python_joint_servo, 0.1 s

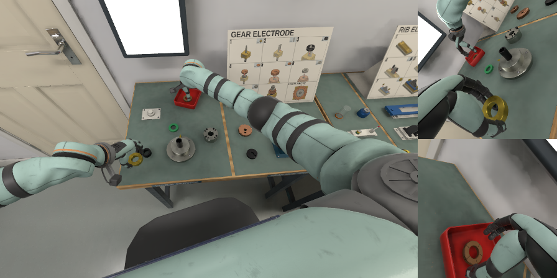R joints 60 15 -42 47 42 -64 55, 660 -101 869, 0 0 -100, 100 2 0, 57, tips 13 4 105, 20 74 106, 5 74 106. L joints 47 62 -68 128 52 -64 65, 381 135 908, 0 1 -100, -79 62 1, 38, tips 13 -13 105, 20 -64 105, 5 -64 105. Torso joints 313. Base. Head -17 56. Camera 92 -19 1427, 48 -17 -86, -30 -96 2
right.servo_j([1.039, 0.263, -0.725, 0.814, 0.738, -1.111, 0.969])
right.gripper.move(0.057)
right.move_thumb(0.013, 0.004, 0.105)
right.move_index(0.020, 0.074, 0.106)
right.move_middle(0.005, 0.074, 0.106)
left.servo_j([0.818, 1.086, -1.182, 2.240, 0.916, -1.116, 1.129])
left.gripper.move(0.038)
left.move_thumb(0.013, -0.013, 0.105)
left.move_index(0.020, -0.064, 0.105)
left.move_middle(0.005, -0.064, 0.105)
torso.move(0.313)
base.move(0.000, 0.000, 0.000)
head.move(-0.300, 0.978)

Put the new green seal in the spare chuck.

right.servo_j([0.968, 0.339, -0.760, 1.074, 0.834, -1.202, 0.920])
left.servo_j([0.819, 1.087, -1.181, 2.242, 0.917, -1.117, 1.131])
left.gripper.move(0.024)
left.move_thumb(0.014, -0.030, 0.102)
left.move_index(0.019, -0.055, 0.104)
left.move_middle(0.005, -0.054, 0.103)
head.move(-0.298, 0.978)
